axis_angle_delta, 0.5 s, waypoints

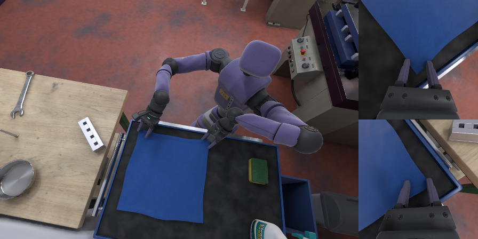R 543 -74 77, 69 20 -70, 28 -96 0, 35. L 337 122 77, 54 2 -84, 3 -100 0, 35. Camera 590 200 769, -28 -31 -91, -82 58 5

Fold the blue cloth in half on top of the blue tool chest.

right position: 0.0 0.0 -0.2; rotation: -0.67 0.70 0.23 0.1
left position: 0.0 0.0 -0.2; rotation: 0.75 0.65 -0.13 0.1
